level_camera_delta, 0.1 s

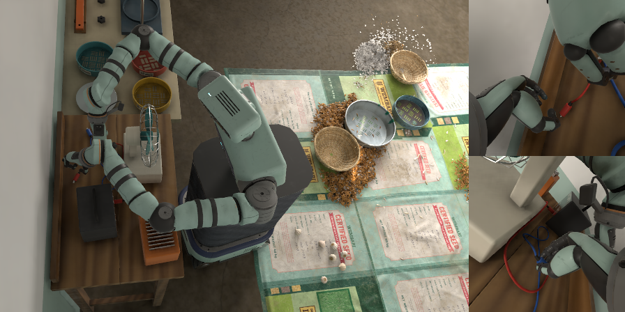R -195 1417 723, 0 100 -1, 8 -1 -100, 8, tips 13 29 104, 18 50 105, 4 50 105. L -272 1412 625, -8 97 -22, 94 0 -35, 13, tips 14 -21 90, 14 -58 92, 5 -36 62. Base. Camera 1469, 18 87 45, 98 -20 0

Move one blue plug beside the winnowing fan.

R514525495500484501492t503521491i499486494m500493497 L500500500500500500499t500500500i500500500m500500500 B500500500
